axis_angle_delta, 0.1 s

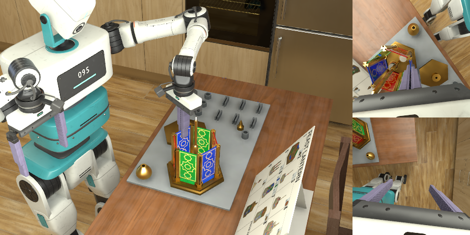R 274 -291 1167, 0 0 -100, 0 -100 0, 128. L 426 146 1023, 0 0 -100, -95 30 0, 2. Base. Camera 1096 -835 1997, -46 65 -61, 82 57 -1

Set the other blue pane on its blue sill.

right position: 0.0 0.0 0.0
left position: 0.0 0.0 0.0; rotation: 0.14 0.99 0.07 0.1; gripper: 1.6
base: 0.0 0.0 0.0
